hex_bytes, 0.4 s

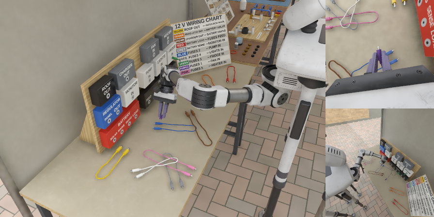R -47 949 1176, -21 86 -46, -91 0 42, 12. Base. Camera 1051, -3 61 79, 100 4 0

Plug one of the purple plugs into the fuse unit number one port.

876803836800800800FF0800800800
